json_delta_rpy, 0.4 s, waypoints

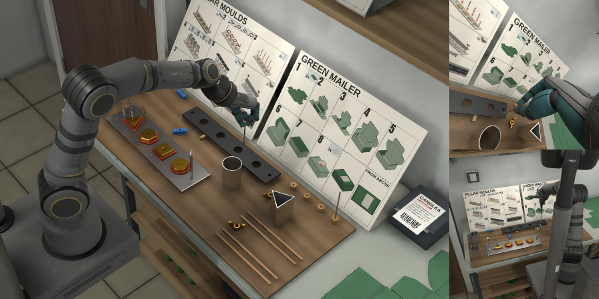R 543 -57 206, 2 -1 -100, 86 -50 2, 0, tips 13 33 104, 14 47 105, 6 37 61. Base. Camera -308 -939 1349, 47 53 -71, 75 -66 1

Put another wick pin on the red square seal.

{"arm": {"position": {"x": -87.8, "y": 160.5, "z": -22.2}, "rotation": {"roll": -0.1, "pitch": -0.3, "yaw": 0.0}, "thumb": {"thumb_x": 0.1, "thumb_y": 1.8, "thumb_z": -0.6}, "index": {"index_x": 0.2, "index_y": -1.6, "index_z": -0.5}, "middle": {"middle_x": -0.1, "middle_y": -0.1, "middle_z": 0.7}}}
